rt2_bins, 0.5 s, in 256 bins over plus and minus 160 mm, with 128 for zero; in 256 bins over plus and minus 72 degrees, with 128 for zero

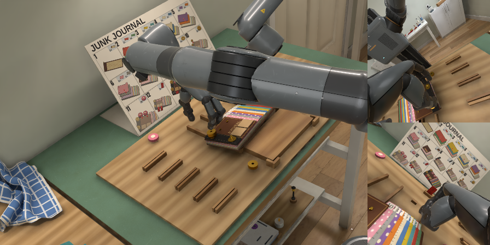R 580 -59 857, 7 -1 -100, 99 -14 7, 0, tips 35 45 86, 23 36 119, 6 43 75, -13 40 67. L 543 168 932, 0 0 -100, 100 -2 0, 44, tips 17 -16 123, 26 -77 125, 6 -77 125, -13 -40 67. Base. Camera 58 866 1581, 49 -63 -61, -84 -52 -14

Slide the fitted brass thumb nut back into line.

0 128 128 128 128 128 128 255 128 128 128 128 128 128 128 128 128 128 128 128 131 114 124 131 132 163 137 128 128 128 128 128 128 128 128 128 128 128 128 128 128 128
